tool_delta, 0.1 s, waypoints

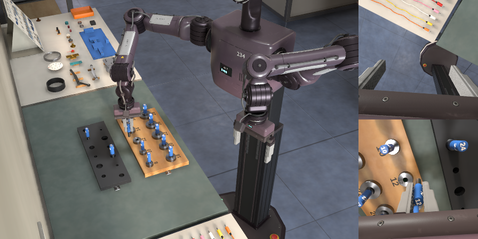R -236 1255 1533, -1 100 -1, -99 -1 -17, 14. L 215 950 1053, 0 100 0, -70 0 71, 110. Base. Camera 1350, -1 62 79, 100 1 0

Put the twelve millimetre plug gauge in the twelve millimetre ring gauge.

R490468503500500499486 L501500500500500500500 B500501500
